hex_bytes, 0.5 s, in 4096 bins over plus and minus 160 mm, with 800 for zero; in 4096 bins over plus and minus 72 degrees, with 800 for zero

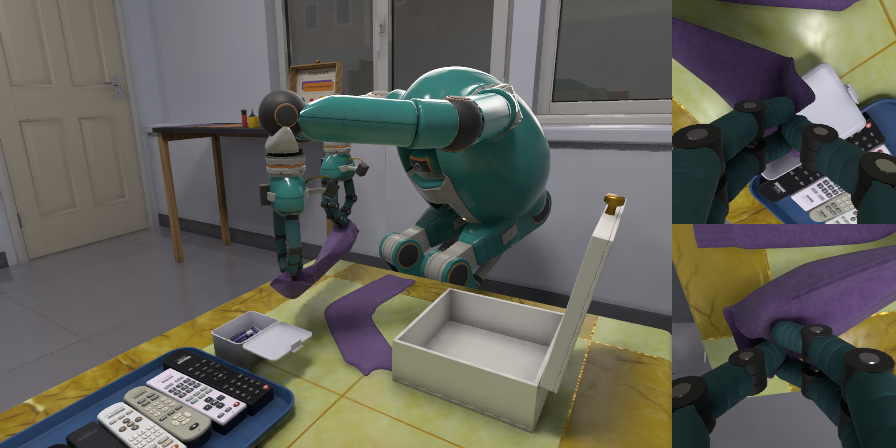R 1 255 955, 1 100 0, -67 1 -74, 0, tips 0 -8 145, 12 1 147, -12 0 147. L -81 251 664, -1 100 0, 26 0 -97, 0, tips 0 7 145, 12 -2 147, -12 -1 147. Base. Camera 413, -1 27 96, 100 3 0

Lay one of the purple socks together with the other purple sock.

8CC78D9987DE81B7FDFFF8008008008008008008008008008CF87999F800800800FFB800800800800800800800800800800800800
